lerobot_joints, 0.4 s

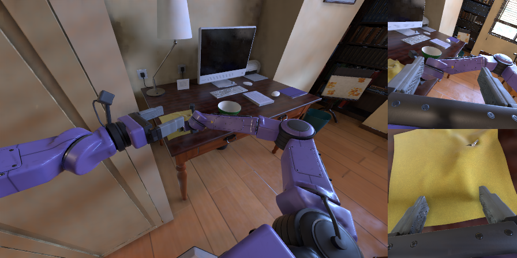R joints 98 56 77 100 37 64 43, 665 -268 21, 70 -3 -71, -4 -100 0, 88. L joints 143 32 57 120 114 -17 29, 437 -112 288, 28 -96 -7, -95 -29 12, 94. Torso joints 538. Camera 126 -38 503, 68 -34 -65, -45 -89 0
{"right_j1.pos": 97.5, "right_j2.pos": 55.5, "right_j3.pos": 76.9, "right_j4.pos": 99.7, "right_j5.pos": 37.3, "right_j6.pos": 64.0, "right_j7.pos": 43.1, "right_grip.pos": 94, "left_j1.pos": 143.0, "left_j2.pos": 32.2, "left_j3.pos": 57.3, "left_j4.pos": 120.4, "left_j5.pos": 114.5, "left_j6.pos": -17.3, "left_j7.pos": 29.1, "left_grip.pos": 100, "t1.pos": 537.6}

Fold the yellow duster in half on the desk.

{"right_j1.pos": 96.9, "right_j2.pos": 56.4, "right_j3.pos": 76.6, "right_j4.pos": 100.4, "right_j5.pos": 37.1, "right_j6.pos": 63.1, "right_j7.pos": 43.3, "right_grip.pos": 94, "left_j1.pos": 142.7, "left_j2.pos": 32.2, "left_j3.pos": 57.4, "left_j4.pos": 120.2, "left_j5.pos": 114.2, "left_j6.pos": -17.3, "left_j7.pos": 29.3, "left_grip.pos": 100, "t1.pos": 537.4}
